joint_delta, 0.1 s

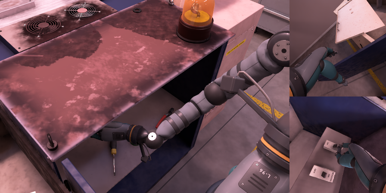R joints 6 28 -1 61 -65 -54 32, 387 -583 774, -24 -94 -24, 96 -27 9, 0, tips 32 78 94, 29 110 122, 5 40 64, -10 38 59, -22 37 55. L joints 97 -3 -66 69 52 -99 62, 523 -82 1114, 0 0 -100, -100 0 0, 96, tips 15 12 123, 21 -106 124, 4 -106 125, -13 -107 122, -28 -104 102. Torso joints 727. Camera 723 -74 1529, -52 -47 -72, -70 71 5

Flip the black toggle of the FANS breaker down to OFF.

R517497488457480509536500t500501500i500500500m500500500r500499500l501500501 L500500500499500500500500
